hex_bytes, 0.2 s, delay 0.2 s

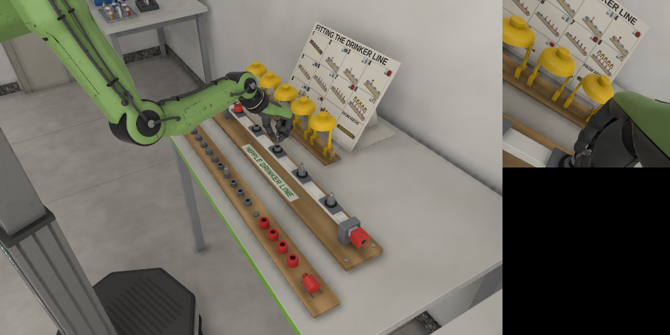R 30 659 943, -1 100 0, 92 1 40, 3, tips 15 37 125, 24 54 125, 6 55 126, -10 43 56. Base. Camera 786, -4 63 77, 100 7 0

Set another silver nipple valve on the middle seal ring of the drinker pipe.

7FF80280E800800800FFF800800800800800800800800800800800800800800800
